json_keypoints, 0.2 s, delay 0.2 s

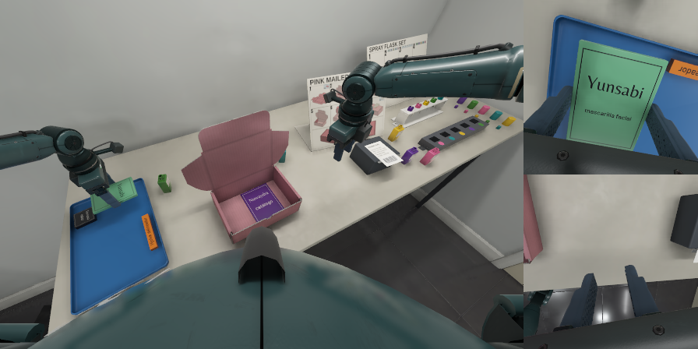R 521 -228 201, 9 -14 -99, 64 -75 16, 34. L 464 459 83, 0 0 -100, -83 -55 0, 84. Base. Head 0 50. Camera 107 0 597, 64 0 -77, 0 -100 0
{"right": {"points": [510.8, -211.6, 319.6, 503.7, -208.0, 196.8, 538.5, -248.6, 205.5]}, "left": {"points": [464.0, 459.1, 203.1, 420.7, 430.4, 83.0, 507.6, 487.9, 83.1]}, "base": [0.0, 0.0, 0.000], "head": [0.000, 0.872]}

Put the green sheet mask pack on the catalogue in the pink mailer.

{"right": {"points": [510.5, -211.6, 320.0, 503.6, -208.0, 197.2, 538.4, -248.5, 206.0]}, "left": {"points": [432.7, 409.3, 244.5, 397.0, 378.6, 124.5, 468.3, 440.5, 124.5]}, "base": [0.1, -0.1, 0.000], "head": [0.002, 0.872]}
